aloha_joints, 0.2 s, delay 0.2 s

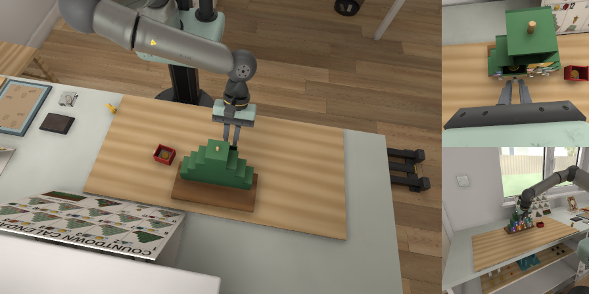R joints 8 63 79 110 -96 76 103, 489 338 133, 47 1 -88, 2 -100 0, 15. Torso joints 476. Base. Camera 855 366 819, -45 -7 -89, -18 98 2
[0.141, 1.107, 1.378, 1.924, -1.684, 1.328, 1.800, 0.13, 0.476, 0.000, 0.000, 0.000]

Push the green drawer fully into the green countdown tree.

[0.146, 1.125, 1.385, 1.915, -1.697, 1.338, 1.790, 0.09, 0.478, 0.000, 0.000, 0.000]
